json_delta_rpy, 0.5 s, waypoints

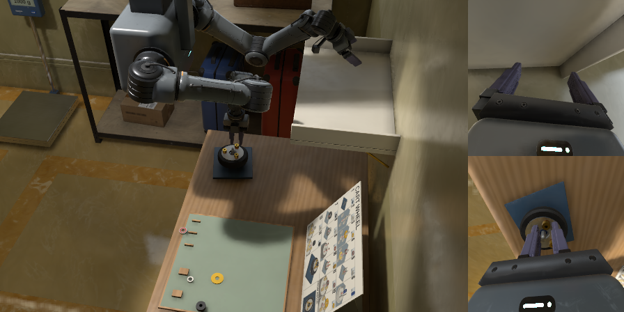R 247 85 106, 0 0 -100, 100 3 0, 25. L 662 243 462, 59 38 -71, -22 92 31, 94. Base. Camera 529 -1406 1459, -14 71 -69, 98 18 -2

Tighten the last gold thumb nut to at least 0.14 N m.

{"right": {"position": {"x": 0.3, "y": 0.3, "z": 0.1}, "rotation": {"roll": 0.0, "pitch": -0.1, "yaw": 60.6}}, "left": {"position": {"x": 0.0, "y": 0.2, "z": -0.1}}, "base": {"forward": 0.0, "left": 0.1, "turn_left": 0.0}}
